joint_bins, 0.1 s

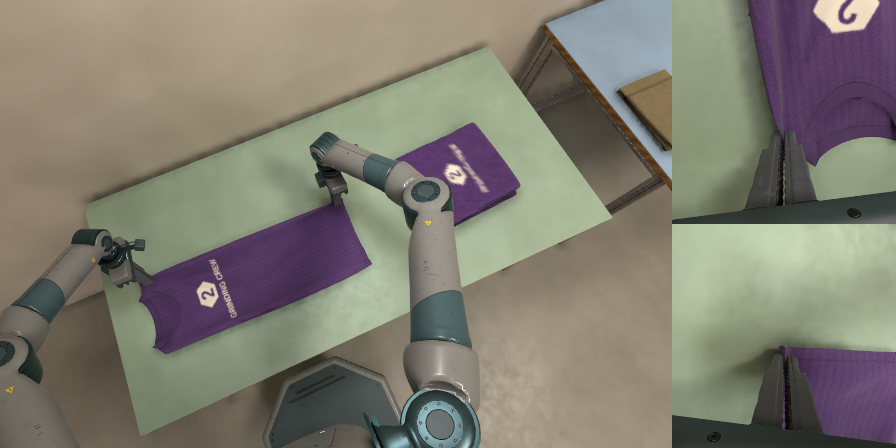R joints 71 32 -96 58 -91 76 -64, 680 -327 52, -17 0 -99, -99 0 17, 4. L joints 80 28 -117 58 -75 66 -62, 684 294 54, -16 0 -99, -99 0 16, 4. Torso joints 854. Base. Camera 214 -159 1234, 31 -11 -94, -41 -91 -3

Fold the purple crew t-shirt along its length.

127 125 128 121 129 127 124 0 125 125 129 119 130 130 123 0 128 128 128 128
